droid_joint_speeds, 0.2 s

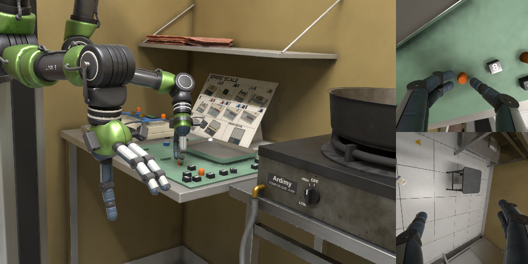R joints 35 -22 118 0 -100 0, 336 -398 148, 48 -34 -81, 66 -47 58, 126, tips 0 -75 146, 12 74 147, -12 74 147. L joints 24 -16 96 34 -86 77, 331 277 35, -3 9 -100, 25 -96 -9, 28, tips 0 23 145, 12 -22 146, -12 -22 146. Torso joints 843. Base. Camera 498 -1076 423, -8 97 -21, 99 9 5

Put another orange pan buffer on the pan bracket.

[0.00, 0.00, 0.00, 0.00, 0.00, 0.00, 0.00, 0.000, 0.000, 0.000, 0.000, 0.000, 0.000, 0.000, 0.000, 0.000, -0.01, 0.02, -0.04, 0.00, 0.03, -0.01, 0.78, 0.000, 0.000, 0.000, 0.000, 0.000, 0.000, 0.000, 0.000, 0.000, 0.000, 0.000, 0.000, 0.00]
